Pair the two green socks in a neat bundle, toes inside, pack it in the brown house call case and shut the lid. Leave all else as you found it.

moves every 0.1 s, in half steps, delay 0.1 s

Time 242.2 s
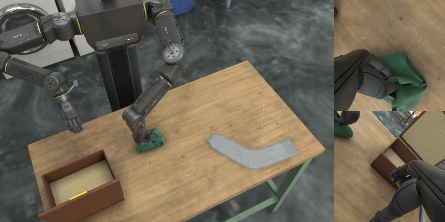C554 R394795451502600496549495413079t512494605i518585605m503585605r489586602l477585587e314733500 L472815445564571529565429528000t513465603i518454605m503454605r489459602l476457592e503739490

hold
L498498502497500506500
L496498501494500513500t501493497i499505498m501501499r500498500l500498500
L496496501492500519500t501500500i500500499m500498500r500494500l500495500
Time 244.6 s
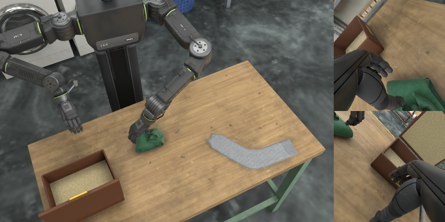C554 R394795451502600496549495413079t512494605i518585605m503585605r489586602l477585587e313733500 L464807442509600504591490539049t512491604i518430605m503429605r489429602l477427592e528744502

L530494514505500489500
L522498511503500494500
L511498507501500496500
hold
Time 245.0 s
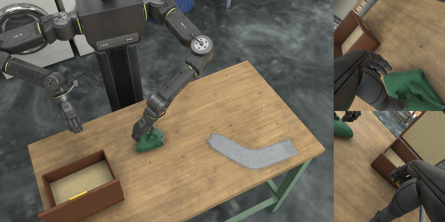C554 R394795451502600496549495413079t512494605i518585605m503585605r489586602l477585587e313733500 L468807444515599507591484539059t513496604i518425605m503425605r489424602l477423591e530740503

L500498502
hold
L502498502
L509496507502500500500
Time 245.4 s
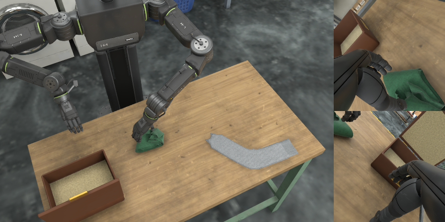C554 R394795451502600496549495413079t512494605i518585605m503585605r489586602l477585587e313733500 L468807444515599507591483539059t513496604i518425605m503425605r489424602l477423591e530740503

L515492510506498499500
L522488513508498499500
L526488515508498497500
L530488516508500497500
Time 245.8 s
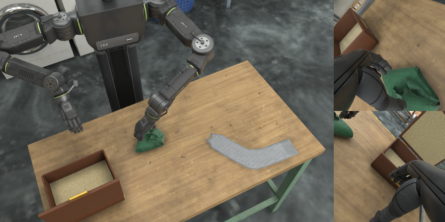C554 R394795451502600496549495413079t512494605i518585605m503585605r489586602l477585587e313733500 L471806445516598510590481539059t513496604i518425605m503425605r489424602l477423591e531740503

L532488516508500497500
L535490518508498497500
L535490520508498497500
L539492521
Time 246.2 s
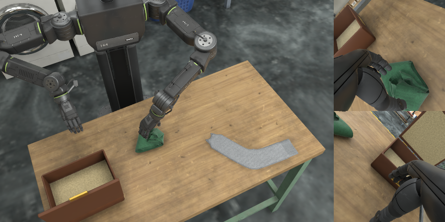C554 R394795451502600496549495413079t512494605i518585605m503585605r489586602l477585587e313733500 L476804448518597515589478539059t513496604i518425605m503425605r489424602l477423591e534739505

L541492521506500499500
L543496521e523492521
L545500522
L548502524
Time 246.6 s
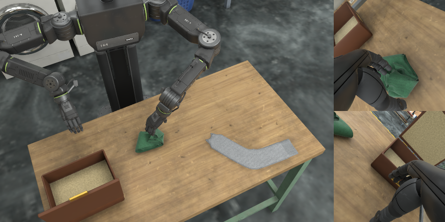C554 R394795451502600496549495413079t512494605i518585605m503585605r489586602l477585587e313733500 L484803452518597518589476539059t513496604i518425605m503425605r489424602l477423591e539737510

L552506526
L551508524
L547512522
L539520519
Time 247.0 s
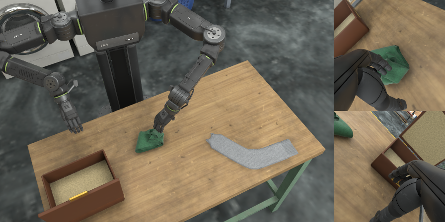C554 R394795451502600496549495413079t512494605i518585605m503585605r489586602l477585587e313733500 L492804455518597518589476539059t513496604i518425605m503425605r489424602l477423591e543737515

L530530516
L522536511
L513536506500500498500
L492526499501500496500
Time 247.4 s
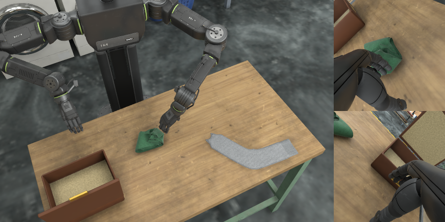C554 R395795451502600496549495413079t512494605i518585605m503585605r489586602l477585587e313733500 L497809458518597518589476538059t513496604i518425605m503425605r489424602l477423591e545740518

L473516491503500492500e473500465
L457506483505500489500e464492454
L451500480505500489500
L451500482505500489500
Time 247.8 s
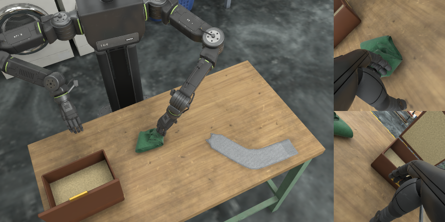C554 R395795451502600496549495413079t512494605i518585605m503585605r489586602l477585587e313733500 L493812456523595520588471538059t513496604i518425605m503425605r489424602l477423591e542740514

L456500484
L462502487501500494500
L466504488
L468506490
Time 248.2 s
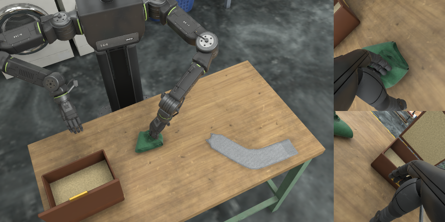C554 R394795451502600496549495413079t512494605i518585605m503585605r489586602l477585587e314732500 L485813453527594522586466537059t513496604i518425605m503425605r489424602l477423591e535740507

L472508489
L477512491
L479510493
L481492492
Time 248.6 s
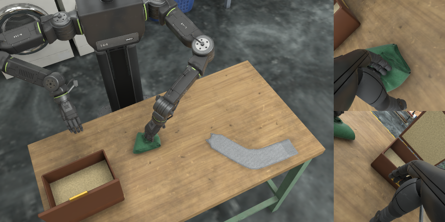C554 R394795451502600496549495413079t512494605i518585605m503585605r489586602l477585587e313732500 L480815450528593522586466537059t513496604i518425605m503425605r489424602l477423591e530742504

L483468494499500504500
L492444499495500509500e513472504
L503430506494500513500
L518428514492500515500
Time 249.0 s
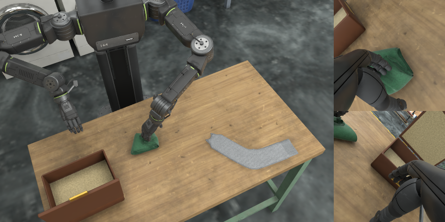C554 R394795451502600496549495413079t512494605i518585605m503585605r489586602l477585587e313732500 L478809449525595521587469538059t513496604i518425605m503425605r489424602l477423591e530740503

L531436520494500515500
L546448526494500515500
L557456533496500515500
L568464540496500513500
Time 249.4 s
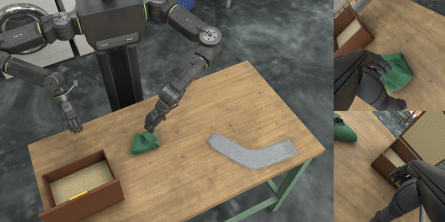C554 R394795451502600496549495413079t512494605i518585605m503585605r489586602l477585587e313733500 L483798452516597517590478539059t513496604i518425605m503425605r489424602l477423591e538736510

L574472545497500510500
L574482543497500508500e547494567
L567488538
L546494526
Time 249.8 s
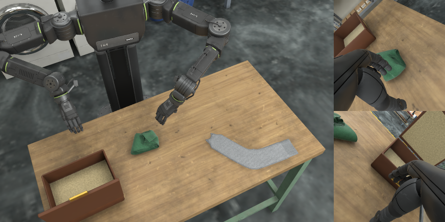C554 R395795451502600496549495413079t512494605i518585605m503585605r489586602l477585587e313733500 L497793460510599514591486539059t513496604i518425605m503425605r489424602l477423591e550735524

hold
hold
hold
hold
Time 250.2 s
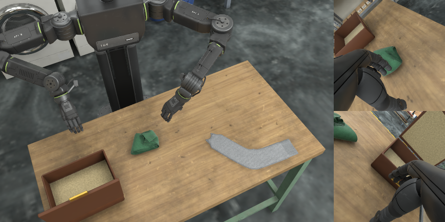C554 R395795451502600496549495413079t512494605i518585605m503585605r489586602l477585587e313733500 L499793461509599514591486539059t513496604i518425605m503425605r489424602l477423591e551734527

hold
Rt501499500i500502500
Rt501493497i500508496m500505498r500502499l500501500
Rt500484493i500516491m500514494r500509496l499505497
Rt498480488i500520487m500520489r500516492l499511492
Rt499483488i500518487m500519489r501518490l498517486
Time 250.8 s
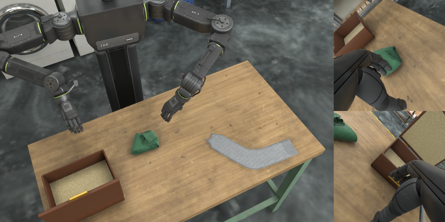C554 R395795451502600496549495413081t513486602i518591603m503591603r489589601l476586587e313733500 L499793461510599514591486539059t513496604i518425605m503425605r489424602l477423591e551734527

Rt499490491i500510491m500512492r500516489l498516485
Ri500505495r500510493
Rt501498498m500502498l499505494
hold
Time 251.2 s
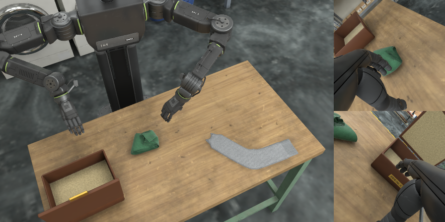C554 R395795451502600496549495413081t511470590i518609590m503610592r489610589l475603573e313733500 L499793461510599514591486539059t513496604i518425605m503425605r489424602l477423591e551734527

R510498501500502500500 L509498507498498502500t500501500i500499500m500499500r500499500l500499500
R528496498 L524494513498496502500
R548496496500504500500r500499500 L541492521496494502500t500502500i500498500m500498500r500498500l500499499
R562494496502504500500 L552490526496492501500m500499500r500499500
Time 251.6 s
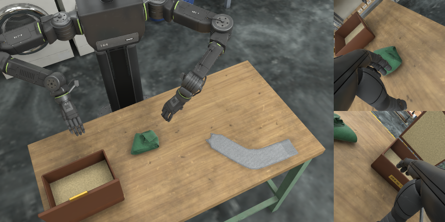C554 R396794451502600496548495413081t513469589i518610590m503611591r489611588l474605570e314733498 L501793462509599514591486540060t513497604i518424605m503424605r489424602l477423591e552735528

R572494495502504502500t500501501i500499501m500499501r500499501l500499501 L558490531496490502500t500502500i500498500m500498500r500498500l500497499
R578494494502506502500e563500411 L561490534496488502500
R586494491t500501501m500499500 L565490538496488502500t500502500i500498500m500498500r500498500
R590496492500506500500t500504503i500498502m500498501 L570488539496486502500l500498499
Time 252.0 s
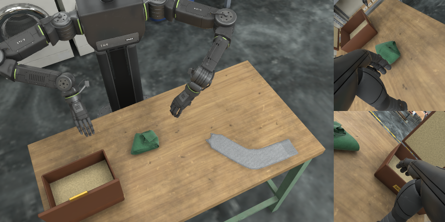C554 R408794449501600497546497411081t513469590i518609590m503610592r489610589l474604571e323734485 L510791467507599512588489545064t513499604i518422605m503422605r489422602l477422590e556734538

R596498492500506500500t500501500i500499500m500499500r500499501l501500501 L574488541494486503500t500503500i500498500m500498500r500498500l500498499
R598500491502506500500t500503502i500498501m500499501 L576488543494484503500e516488575
R602500491502506500500t500499500m500501500r500498501l501499502e610504429 L576488543494484501500t500503500i500498500m500497500r500498500l499497499
R606500492502506500500t500502502i500498502m500500501r500499501e616480432 L578488544494484503500m500498500
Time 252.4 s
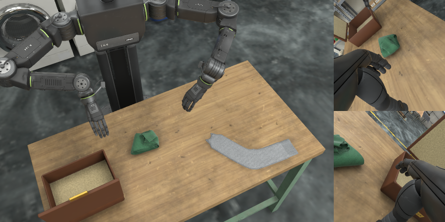C554 R424794447501600498543498410081t513472591i518607591m503608592r489609589l475604571e339735469 L523790473504600509584492553069t513502604i518420605m503420605r489420602l477421590e560733551

R608502494500506500500t500499500i500502499m500501500r500498501l500499501e631462439 L576488545494482503500t500502500i500497500m500497500r500497500l499496498
R610508494500506500500t500502501i500500501m500498501r500499501e640448447 L577490547492482503500e504500544
R608512496500506502500t500500501i500498502m500497502r500498501l500499501e638454462 L574490543492480503500t500502500i500497500m500497500r500497500l500497499e496500565
R602518497500506500500t500501501i500498501m500499501r500499501e630464475 L570492543492482503500
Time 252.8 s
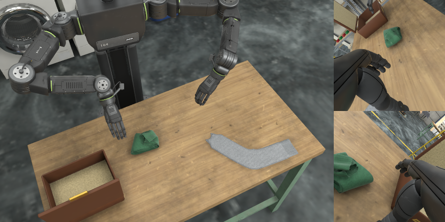C554 R443795446500600500539500408081t513472592i518608592m503609593r489607591l475603573e361730458 L537788481502600505578495562075t513504604i518417605m503417605r489417602l477418589e561731564

R592522496500504500500t500505503i500497502m500498501r500499501l501499501e615484487 L564492540494482503500t500502500r500498500
R580524496500504498500t500500499i500499501m501500500r500499501e598500495 L557490535496484501500
R564530496t500502501i500498502m500499501r500499501l500499501 L549492532498484500500
R552536497500504498500t500499500i500499501m500498502 L542492527498486500500l500499500
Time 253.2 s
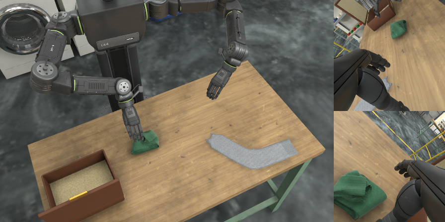C554 R461799445499600500536500407081t513475594i518605594m503606594r490606592l475602574e382726455 L549787488499600501571500570079t513507604i518415605m503415605r489414602l476416588e560731574

R540542499i500498501m500499500r500499501 L533494524500488500500
R528550500t500504503i500496502m500498501 L527494519500490500500
R518544502t500499500i500501500m500499501l501500501 L518496514500492498500
Rt500499499i500502499 L509496509
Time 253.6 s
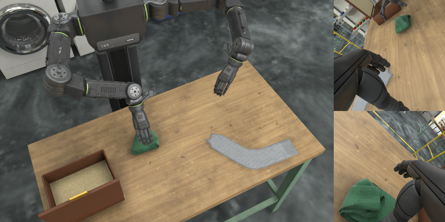C554 R469806444500600501535501406081t513476595i517602596m504605595r490605593l475601575e392731455 L556786492499600500565500576079t513507604i518415605m503415605r489414602l476416588e559732580

hold
R498500502
Rl500501499
hold
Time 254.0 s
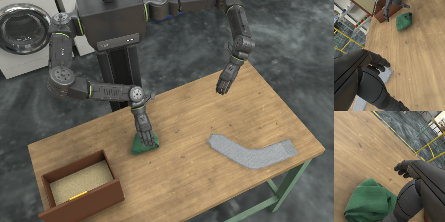C554 R470809444500600500535500406081t513475594i518604595m504604596r490605593l476600576e393733456 L557785493500600500564500577079t513507604i518415605m503415605r489414602l477416588e559731581

hold
R496500501
R494500499 L494498501
L494498499
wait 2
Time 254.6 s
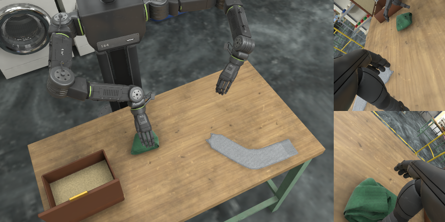C554 R470809444500600500535500406081t513475594i518604595m504604596r490605593l476601575e393733456 L557786493500600500564500577079t513507604i518415605m503415605r489414602l477416588e559731581

hold
R496514502498500500500
R494530503496500499500
R494546503
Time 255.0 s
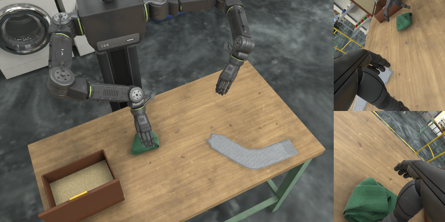C554 R470811444500600500535500406081t513475594i518604595m504604596r490605593l476601575e393734456 L557786492500600500564500577079t513507604i518415605m503415605r489414602l477416588e559731580

R496552501
R498552500
R498548500t500502501i500498501m500499501r500499501l500499501
R498540502i500497501m500499500
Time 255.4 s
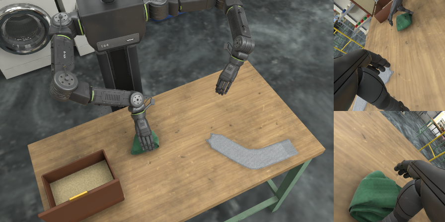C554 R470820444500600499535499406081t513475594i518604595m504604596r490604593l476601575e394739456 L557786492500600500564500577079t513507604i518415605m503415605r489414602l477416588e559731580

R496532502t500501501i500499501m500499501
R496520502i500499500m500499500
Rt500503502i500498501m500498501
Rt500499500i500501500m499500500
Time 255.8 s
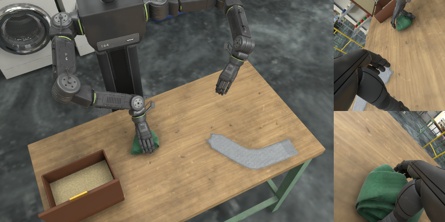C554 R469825444500600498535498406081t513476596i517601596m504603597r490604594l476600576e395743457 L557786492500600500564500577079t513507604i518415605m503415605r489414602l477416588e559731581

Rt500501501i500500501m500498502r500496502l501497502
Rt500502501i500501499m500501500r500496503l501497503
Rt500505503i500498501m500499501
Rt500502501i500497502m500497501l500499501
Ri500499501m500499501
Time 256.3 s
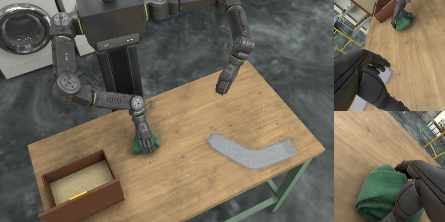C554 R470825444500600498535498406081t513479598i517601596m503602598r490600597l477597579e396744457 L557786492500600500564500577079t513507604i518415605m503415605r489414602l477416588e559731581

Rt500499499i500499501m500498501
Rt500501500m501500500r500496502l500497502
R498496500t500505502i500497501m500498500r500495503l500496503
R498494500t500503502i500495503m500496503r500495503
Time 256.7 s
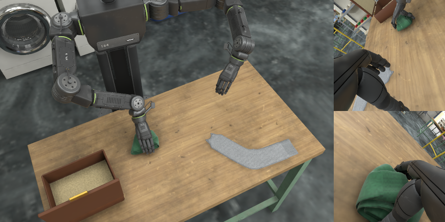C554 R470825444500600498535498406081t513481598i517599598m504600599r490598598l477594581e396744457 L557786492500600500564500577079t513507604i518415605m503415605r489414602l477416588e559731580

R498494500t500507505i500490506m500490506r500495503l500495504
R498494500t500501502i500498502m500501500r500499500l500499501
Rt500505501i500499500m500500499r500498501l500498502
Rt500505502i500495502m500496502r500495501l500497502
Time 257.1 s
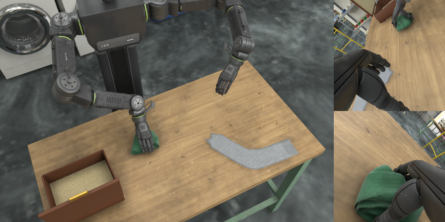C554 R470824444501600498535498406081t513486602i517593602m504595602r490593601l476591584e395743457 L557786492500600500564500577079t513507604i518415605m503415605r489414602l477416588e559731580

R496498502t500506502m500489504l500495503
Rt500509502i500490503m500489503r500491501l500492504
Rt500510501i500490501m500490501l500493504
R498498500t500506501r500495500
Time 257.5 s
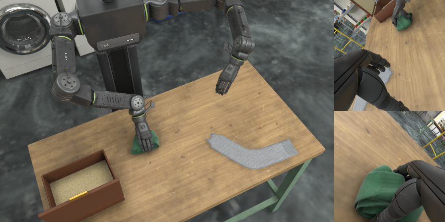C554 R469824444501600498535498406077t513494604i517584605m504585605r490585602l476584588e395743457 L557786492500600500564500577079t513507604i518415605m503415605r489414602l477416588e559731580

Rt500503500i500496500m500495500r500495500
Rt500504500m500499500r500492500l500497501
Rt500509501i500495501m500498500l500495502
Rt500514501i500493501m500497500r499495500l500495502
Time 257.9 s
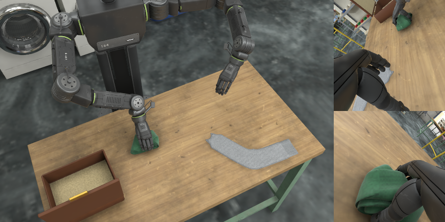C554 R469824444500600498535498406066t513500604i517579605m504580605r490577602l476579590e395743457 L557786492500600500564500577079t513507604i518415605m503415605r489414602l477416588e559731580

Rt500511500
Rt500504500r500498500l501497501
Rm500498500r500496500l501496500
Ri500498499m500497500r500495500l500495500
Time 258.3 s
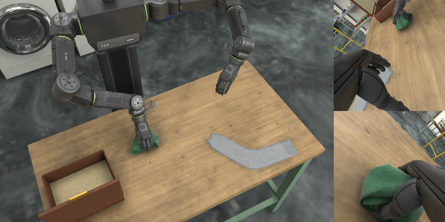C554 R470824444501600498535498406052t513511605i517573606m504577605r489573602l477574592e395743457 L557786492500600500564500577079t513507604i518415605m503415605r489414602l477416588e559731580

Rt500499499
Rt500498499
Rt500500499i500499500m500498500r500498500l500498500
Rt500501500m500498500r500497500
